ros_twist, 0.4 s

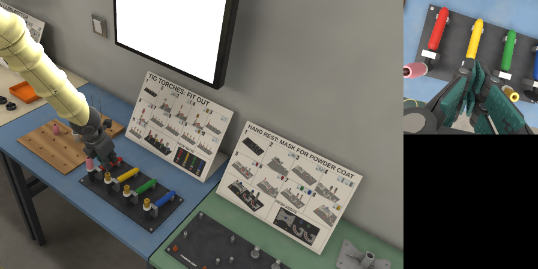R 578 -338 163, 31 0 -95, 0 -100 0, 2. Base. Camera 21 -1010 1026, 66 39 -64, 57 -81 10

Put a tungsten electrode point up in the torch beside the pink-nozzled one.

twist: {linear: {x: 0.000, y: 0.000, z: -0.010}, angular: {x: 0.00, y: 0.00, z: 0.00}}
gripper: {position: 0.000}
cmd_vel: {linear: {x: 0.000, y: 0.000}, angular: {z: 0.000}}
